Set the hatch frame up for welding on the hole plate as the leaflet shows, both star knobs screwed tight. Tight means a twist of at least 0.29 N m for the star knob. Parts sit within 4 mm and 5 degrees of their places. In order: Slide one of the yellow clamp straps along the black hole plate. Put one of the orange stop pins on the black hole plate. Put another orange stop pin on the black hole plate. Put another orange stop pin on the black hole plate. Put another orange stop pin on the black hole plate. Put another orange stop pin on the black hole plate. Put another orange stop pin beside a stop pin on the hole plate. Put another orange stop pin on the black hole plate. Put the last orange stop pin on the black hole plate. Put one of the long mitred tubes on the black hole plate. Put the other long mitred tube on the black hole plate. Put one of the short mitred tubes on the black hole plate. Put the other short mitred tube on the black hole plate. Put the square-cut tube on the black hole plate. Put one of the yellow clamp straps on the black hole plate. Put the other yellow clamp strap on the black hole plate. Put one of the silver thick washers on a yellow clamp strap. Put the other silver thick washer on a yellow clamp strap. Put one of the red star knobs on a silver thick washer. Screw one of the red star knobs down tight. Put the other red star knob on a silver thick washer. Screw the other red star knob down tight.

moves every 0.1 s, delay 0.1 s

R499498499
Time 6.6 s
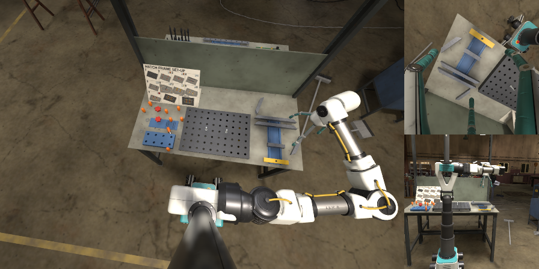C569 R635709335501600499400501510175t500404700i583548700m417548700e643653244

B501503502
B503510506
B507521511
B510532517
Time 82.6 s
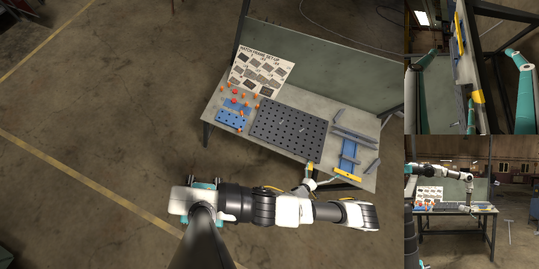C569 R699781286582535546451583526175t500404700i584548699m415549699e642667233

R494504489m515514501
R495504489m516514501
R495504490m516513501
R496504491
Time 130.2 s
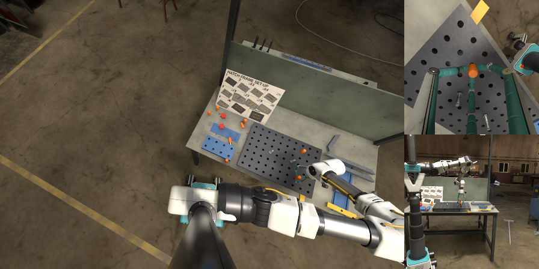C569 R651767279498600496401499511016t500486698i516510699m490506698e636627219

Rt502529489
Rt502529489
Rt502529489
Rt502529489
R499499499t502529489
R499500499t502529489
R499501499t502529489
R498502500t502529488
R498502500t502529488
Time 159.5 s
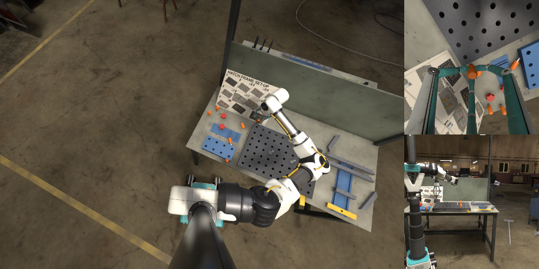C569 R596751368496600500401496486017t500486698i513508699m487508699e626688283

R547492458499500503500
R543498463499500503500
R536508468
R527518476
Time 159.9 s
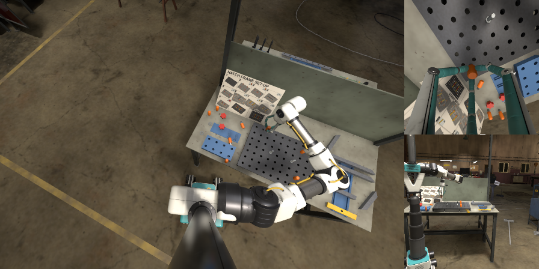C569 R610749355492600499401492486017t500486698i513508699m487508699e635680267

R518525483
R510528490
R505526493
R502521496
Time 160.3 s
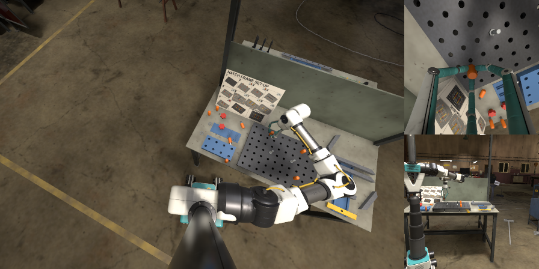C569 R616758350492600499401491486017t500486698i513508699m486508699e637678259

R501515497
R500508498
R499503498
hold
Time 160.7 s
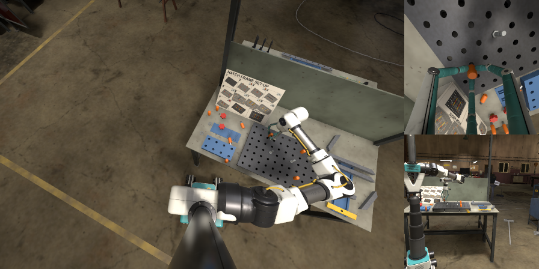C569 R617763349492600499401492486017t500486698i513508699m486508699e637680259

Rt500524491
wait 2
R499501498504500502500
R499504497507500504500
R500505497507500505500
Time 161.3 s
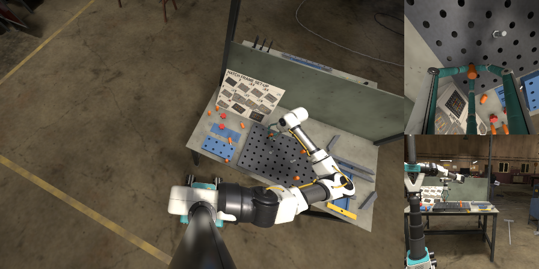C569 R617764349491600499401491486017t500486698i513508699m486508699e637680258

R500504497505500504500
R499503499503500502500
R498503499
hold
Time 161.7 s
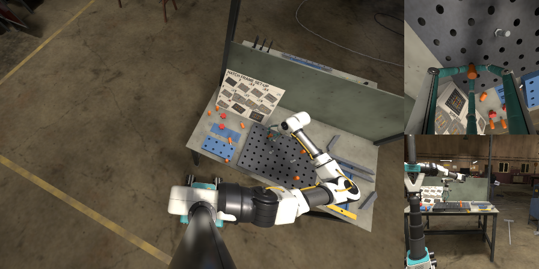C569 R617766349487599506402488486017t500486698i513508699m486508699e639677254

hold
hold
R499498499
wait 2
R498497500
hold
R498498500
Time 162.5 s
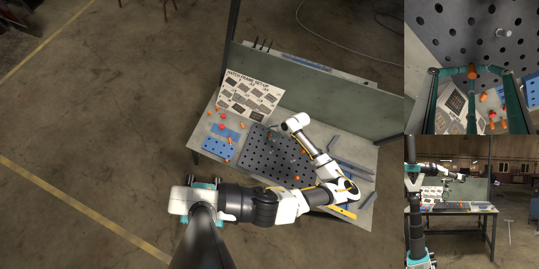C569 R617766349487599506402488486017t500486698i513508699m486508699e639677254

R498499499
R499500499
R499502499
R500503499
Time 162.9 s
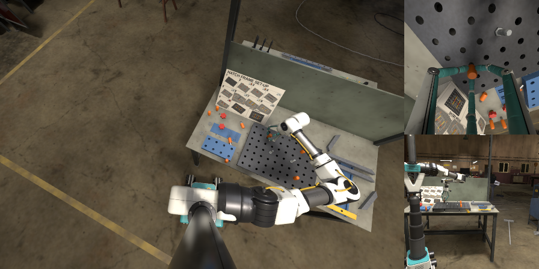C569 R617767349487599506402488485017t500486698i513508699m486508699e639678254

R500504499
R499504499
R499505499
R499505500
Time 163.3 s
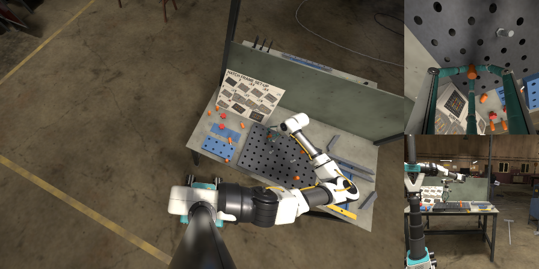C569 R617769349487599506402488485017t500486698i513508699m486508699e638678254

R499504500
R498504500m535479481
R498503500
R498503500
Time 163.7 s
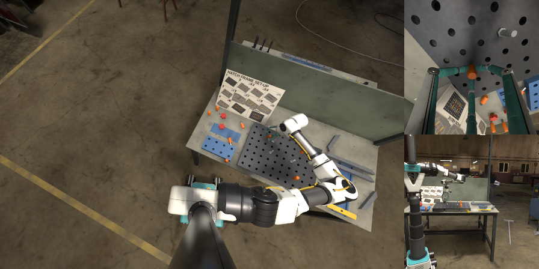C569 R617771350487599506402488486017t500486698i513508699m486508699e638679255

R499502500
R498502500
R498502500
R499502499
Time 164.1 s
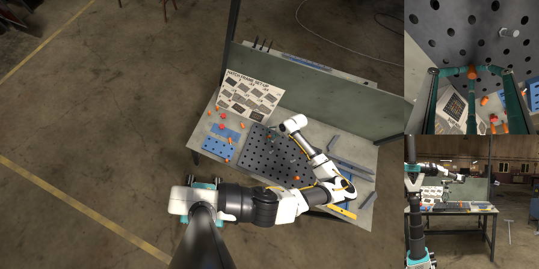C569 R617772350487599506402488486017t500486698i513508699m487508699e638680255

R499502499
hold
hold
R499498499t500523492
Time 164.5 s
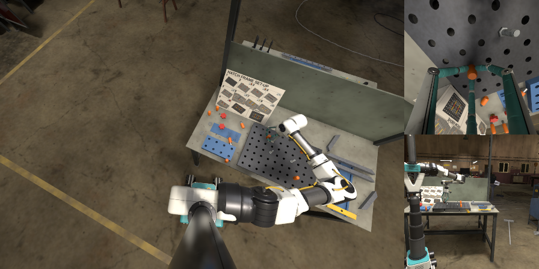C569 R617772350487599506402488485017t500486698i513508699m486508699e638680255

hold
hold
hold
R499498499
hold
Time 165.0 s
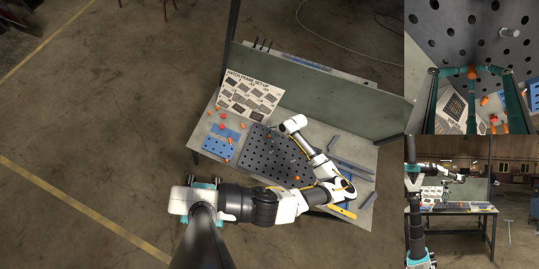C569 R617772350487599506402488485017t500486698i513508699m486508699e638680255

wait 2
Rt500517495i475486489m525485488
Rt500505499i493496498m508495498
Rt500499500i501500500m499500500
R499499499t500499500i501501500m499501500
Rt500498499i501501499m499501499
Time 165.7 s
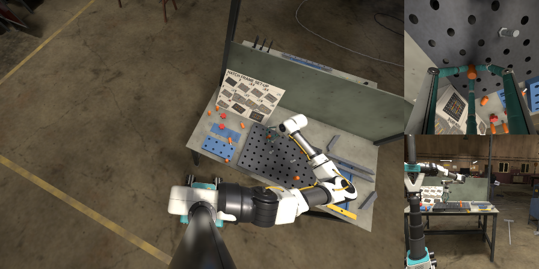C569 R617772350487599506402488485021t500484699i515509699m485509700e638680255

Rt500498500i501501500m499501500
Rt500494500i506503500m495503500
Rt500491501i508504501m491505500
Rm493504499
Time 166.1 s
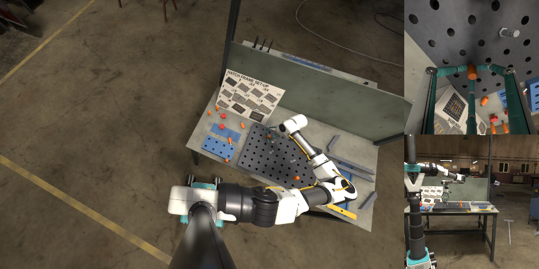C569 R617772349487599506402488486034t500478699i520512699m479512700e638680254

Rt500495501m497501500
Rt500498500
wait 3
R498493499
R498486499
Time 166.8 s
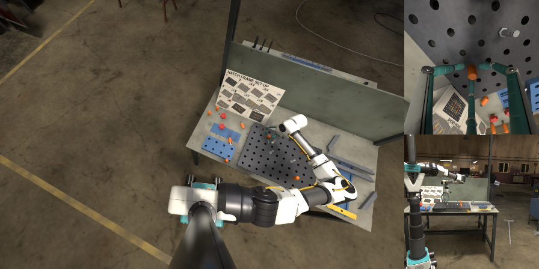C569 R617772349487599506402488485041t500473699i523514700m476513700e638680254

R498474499
R496464500
R491459503
R483460507499500499500
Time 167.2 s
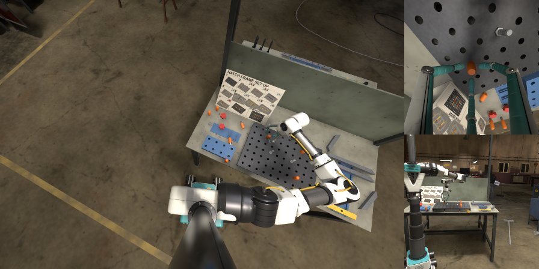C569 R616764350487599506402488485041t500473699i523514700m476513700e639676254

R470470515
R458481523499500498500
R448490527499500497500
R443494530499499497500
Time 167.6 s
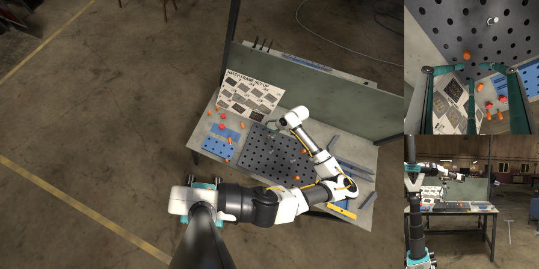C569 R609755354488599506402489486041t500473699i523514700m476513700e638679259

R441495530499500497500
R441497531498500497500
R442497532498500497500
R443497533499500497500
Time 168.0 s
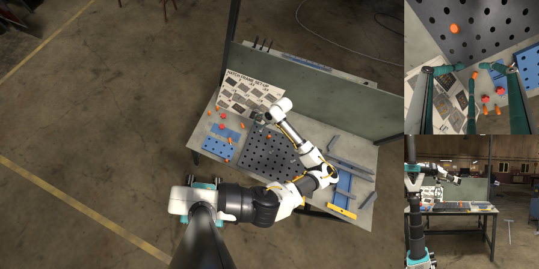C569 R591754364491600504401492486041t500473699i523514700m476513700e630688274

R444495533499500497500
R444494532499500497500
R444493532499500497500
R445494533499500497500
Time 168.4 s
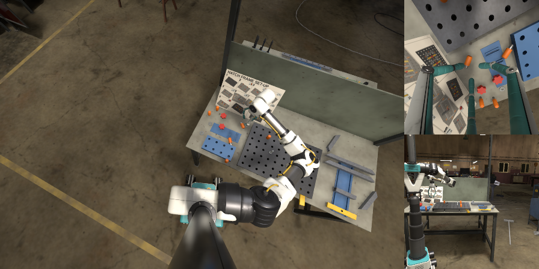C569 R571753376495600502401495486041t500473699i523514700m476513700e615695294

R444496534499500497500
R444497534499500497500
R444498533500500497500
R446497532500500497500
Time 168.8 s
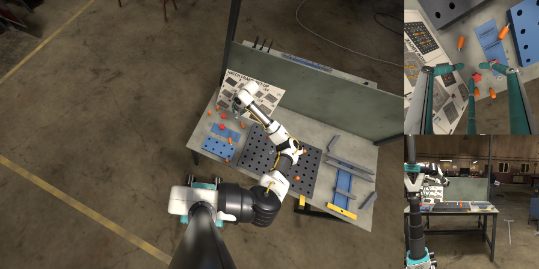C569 R556752385497600500401497486041t500473699i523514700m476513700e603696306

R449497534500500497500
R453497538i499499499m502499499
R459500541t500501500i500500499m501500500
R465504540
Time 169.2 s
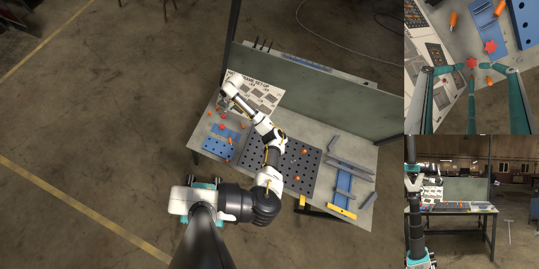C569 R540752397500600499401500486041t500473699i523513700m477513700e587694318

R472510533i501500500
R478515525
R485519516
R490521509
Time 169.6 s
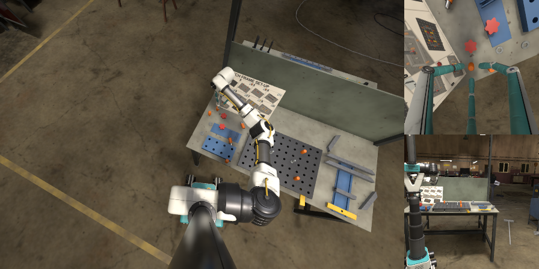C569 R530756409501600499401500486040t500474699i523513699m477513700e570690327

R493520505
R495516503
R496510502
hold
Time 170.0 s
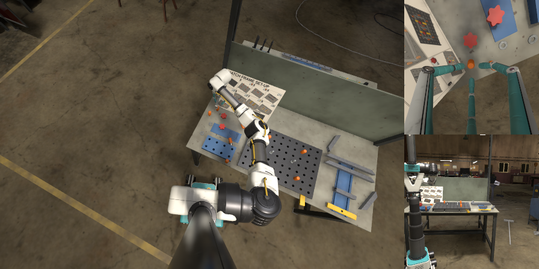C569 R528762411500600499401500486040t500474699i523513699m477513700e567691327

hold
hold
hold
hold
hold
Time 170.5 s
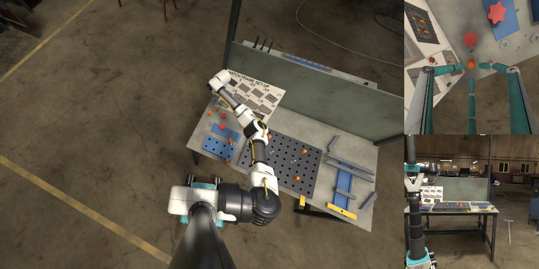C569 R528763412501600500401500486040t500474699i523513699m477513700e566691327

R499499498
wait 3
R499506499i499500500
R500513499t500504499i495498499m506496498
R500520499t500501500i499500500m501499500
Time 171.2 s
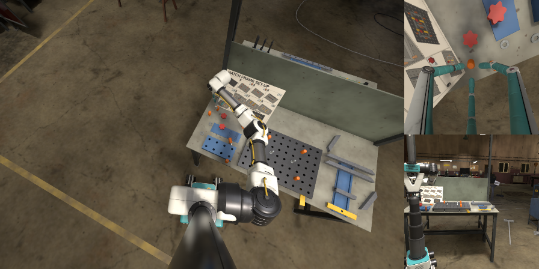C569 R528764412501600500401500486040t500474699i523513699m477513700e566692327

R501523499499500500500t500504499i495497499m506496498
R500524499t500510497i488493496m513493496
R500523499t500502500i498499500m503499500
R500520499t500496502i504502502m494503502
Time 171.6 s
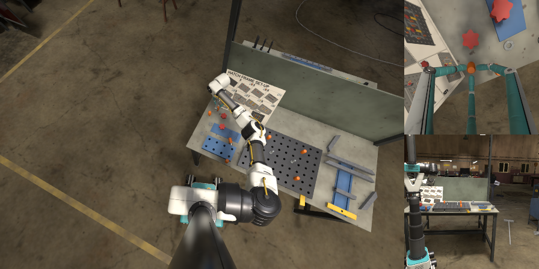C569 R528772412500600499401500486019t500482697i514508696m488507696e563694326

R501516498i508505503m490506503
R500510498
Rm498501500
R499500499
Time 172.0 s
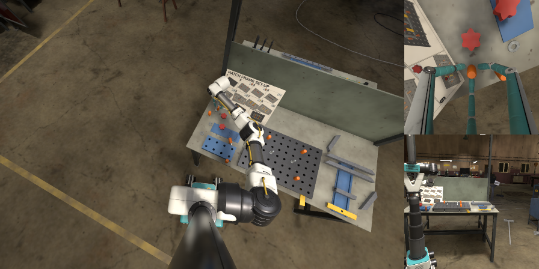C569 R528777412500600498401500486036t500476700i521512699m479512699e562695326

hold
Rt500506500i496497500m504498500
hold
Rt500506499
Rt500506500i496498500m504498500
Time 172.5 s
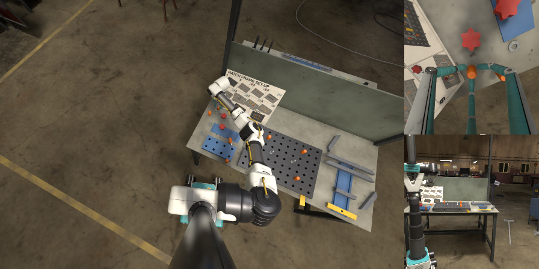C569 R529777412500600499401500486028t500480700i518510699m481511699e561696326

Rt500505500i496498500m504498500
Rt500504500i496498500m504498500
Ri499499500m501499500
Rt500511496i487492495m513492495
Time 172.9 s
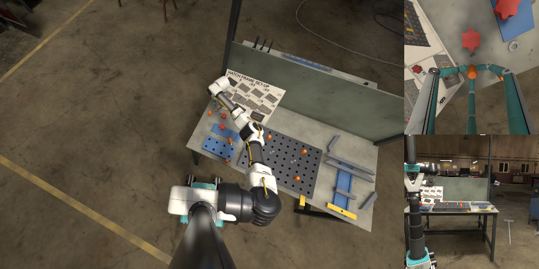C569 R529777412500600499401500486021t500485700i515509700m484510700e561696326

Rt500521491i474485488m525485488
Rt500527488i466480483m534480483
hold
Rt500524490
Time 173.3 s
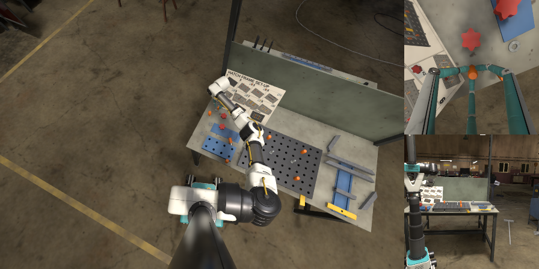C569 R529777412500600499401500486018t500488698i514508699m486509699e561696326

Ri467481483
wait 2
R499490499
R499480499e507491503
R498466499
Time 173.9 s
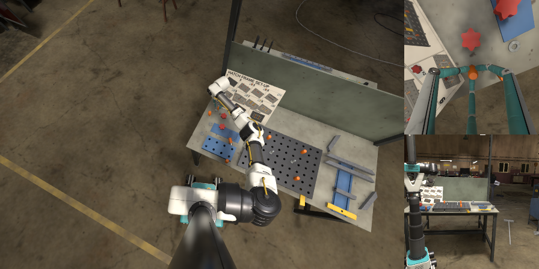C569 R529777412500600499401500486017t500488698i514508699m486509699e562696326

R498456497
R500451493
R504452487
R515464473500501500500
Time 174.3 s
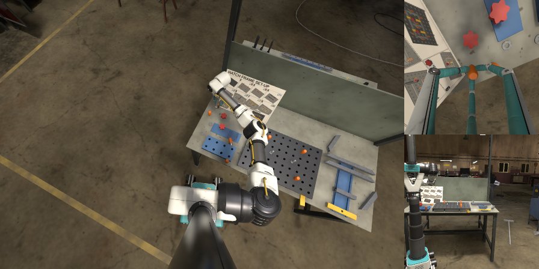C569 R528763411500600499401500486017t500488698i514508699m486509699e569691326

R524479459t500523491i466482483
R532491449499501501500
R535496445
R536498442499501501500
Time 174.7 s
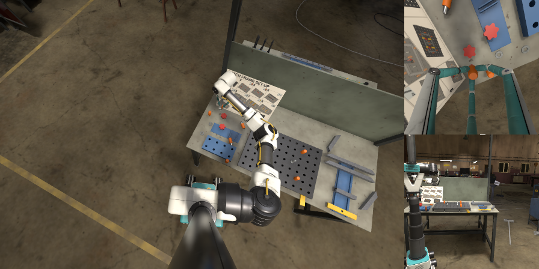C569 R536756399500600499401500487017t500488698i514508699m485509699e586696318

R536499441499501501500
R536500442
R536501443499501501500
R535500444
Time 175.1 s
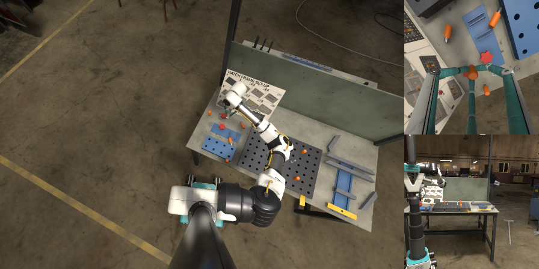C569 R548756380499600500401499488017t500488698i514508699m485509699e603700303

R535499444499501501500e547496452
R535497445i466482483m534480483
R536497446
R535498446499501501500
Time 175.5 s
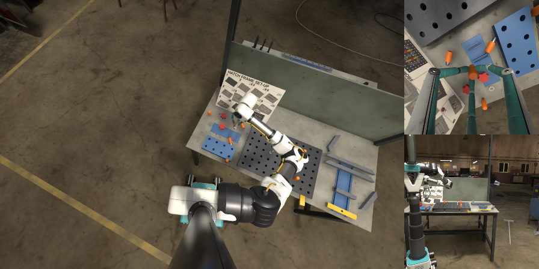C569 R558757365498600499401498489017t500488698i513508699m485509699e614700292

R533500444
R533501443499501501500
R532501442
R533500442499501501500
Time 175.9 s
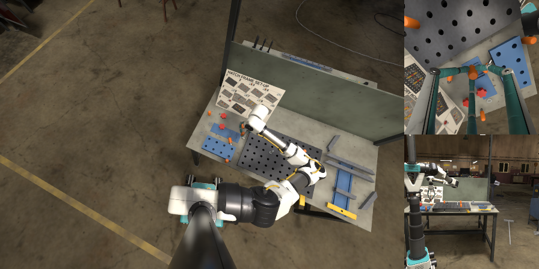C569 R571757345497600499401497490017t500488698i513508699m485509699e630692269

R533499442
R535498443499501501500t500522492i465483483
R535499444
R532499448499500501500
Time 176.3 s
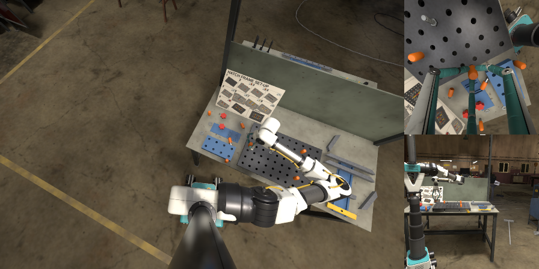C569 R582758327496600499401496491017t500488698i513509699m485509699e640676250

R528501452499500501500
R523503458
R519505464m535482483
R514508472
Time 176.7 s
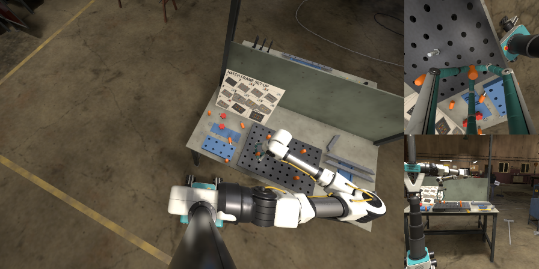C569 R590759313495600498401495491017t500488698i513509699m485509699e642660240

R510510480
R506511486
R504510491
hold
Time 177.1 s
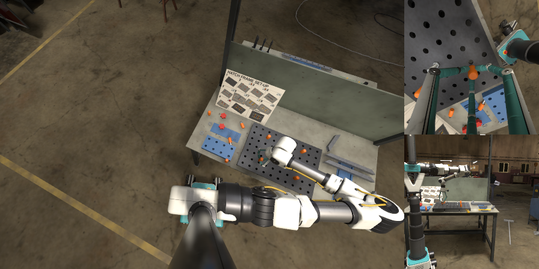C569 R595762305495600498401494491017t500488698i513509699m485509699e643650235

hold
R499500499
hold
hold
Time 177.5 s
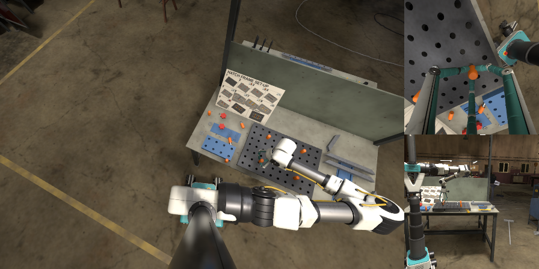C569 R595764304495600498401494491017t500488698i513509699m485509699e643650235

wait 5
R498498500t500521492i465483482m536482482
hold
hold
hold
R499501499501500500500
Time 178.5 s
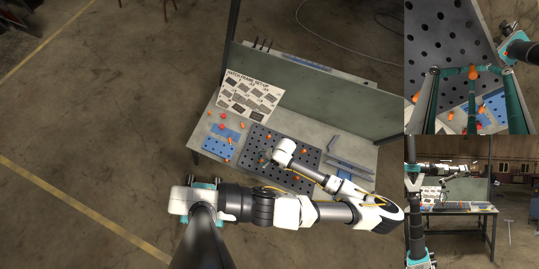C569 R595764305495600498401494491017t500488698i513509699m485509699e643651235

R499503499
R499504499
R499504499
R499503499
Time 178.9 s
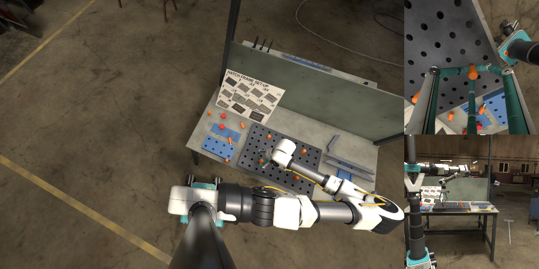C569 R595765305495600499401494491017t500488698i513509699m485509699e643651235

hold
R499500499
hold
hold
hold
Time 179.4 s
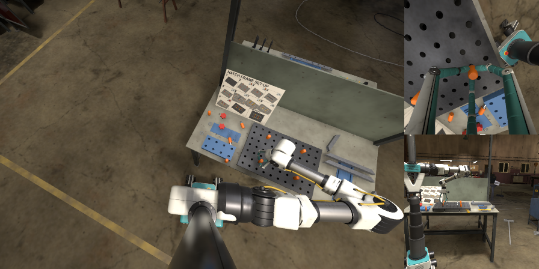C569 R595766305494600499401494491017t500488698i513509699m485509699e643651236

hold
R499499500
Rt500520493
R499500499
R499501499
R499502499
R499503499
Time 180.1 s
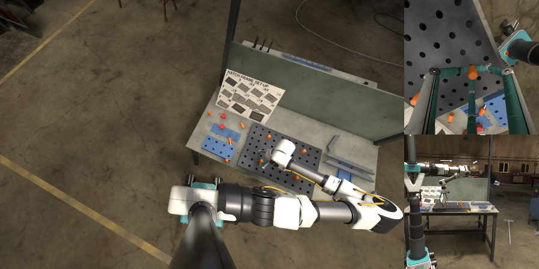C569 R595767305495600499401494491017t500488698i513508699m485509699e643652236

R499504499
R498504499
R498504499
R498504499
